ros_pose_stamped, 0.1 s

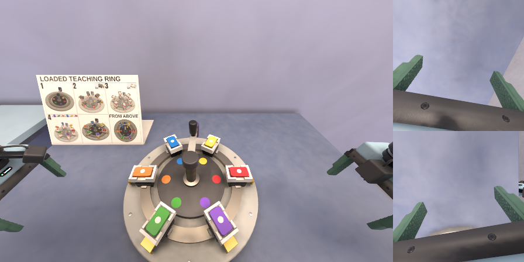R 347 -368 134, 0 0 -100, -100 5 0, 110. L 344 370 130, 0 0 -100, -100 0 0, 110. Base. Head 0 41. Camera 214 0 449, 75 0 -66, 0 -100 0
right_pose: {position: {x: 0.3471, y: -0.3677, z: 0.1339}, orientation: {x: -0.690, y: 0.724, z: 0.001, w: 0.001}}
right_gripper: {position: 0.1100}
left_pose: {position: {x: 0.3436, y: 0.3699, z: 0.1301}, orientation: {x: 0.709, y: -0.706, z: 0.000, w: 0.000}}
left_gripper: {position: 0.1100}
base: {forward: 0.0000, left: 0.0000, turn_left: 0.000}
head: {pan: 0.001, tilt: 0.722}

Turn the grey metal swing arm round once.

right_pose: {position: {x: 0.3465, y: -0.3699, z: 0.1315}, orientation: {x: -0.690, y: 0.724, z: 0.000, w: -0.001}}
left_pose: {position: {x: 0.3438, y: 0.3701, z: 0.1300}, orientation: {x: 0.709, y: -0.706, z: 0.000, w: 0.000}}
head: {pan: 0.003, tilt: 0.722}
